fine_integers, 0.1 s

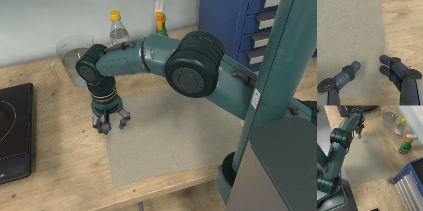R -308 415 63, -2 0 -100, -99 10 2, 28, tips 0 -22 122, 10 21 123, -10 21 123. Camera -273 -56 671, 13 63 -76, 96 -27 -6
-30753,41540,6261,20942,-23135,-196,2846,0,-2205,12216,967,2080,12302,-967,2081,12302

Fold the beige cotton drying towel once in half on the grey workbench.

-30828,41511,5466,20965,-23161,-136,2953,0,-2221,12196,967,2161,12316,-967,2161,12316
